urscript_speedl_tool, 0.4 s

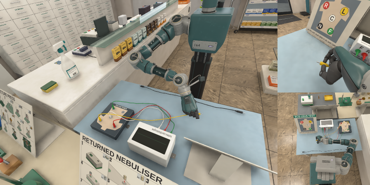R 258 623 477, 43 90 -7, -16 0 -99, 0, tips 18 37 105, 19 58 107, 7 46 62, -10 43 55, -22 42 51. Base. Camera 669, -8 66 75, 99 12 0

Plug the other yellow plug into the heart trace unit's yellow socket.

speedl(in_tool([-0.013, -0.007, -0.015, -0.07, 0.05, 0.23]), a=5)
rq_move(255)
set_thumb([0.000, 0.005, -0.003])
set_index([0.001, -0.005, -0.003])
set_middle([0.000, 0.000, 0.000])
set_ring([0.000, 0.000, 0.000])
set_little([0.000, 0.000, 0.000])
set_base([0.000, 0.000, 0.000])
